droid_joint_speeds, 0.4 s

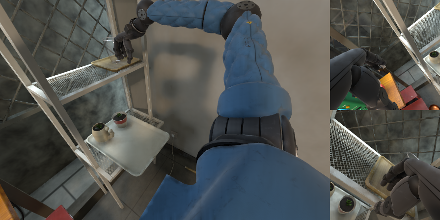R joints -22 118 29 84 107 -45 11, 585 -500 1205, 18 0 -98, 98 0 18, 36, tips 17 21 124, 26 73 125, 6 73 125, -15 74 121. L joints 126 -2 -63 78 78 -115 75, 427 -59 1365, 0 0 -100, -100 0 0, 96, tips 17 13 122, 29 -106 123, 6 -107 125, -18 -107 121. Torso joints 380. Camera 97 -75 1395, 42 -66 -62, -85 -53 0

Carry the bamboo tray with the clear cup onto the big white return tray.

[-0.43, 0.17, 0.15, -0.31, 0.20, 0.18, -0.17, 0.62, 0.000, 0.000, 0.000, 0.000, 0.000, 0.000, 0.000, 0.000, 0.000, 0.000, 0.000, 0.000, 0.00, 0.00, 0.00, 0.01, 0.00, 0.00, 0.01, 0.00, 0.000, 0.000, 0.000, 0.000, 0.000, 0.000, 0.000, 0.000, 0.000, 0.000, 0.000, 0.000, 0.000]
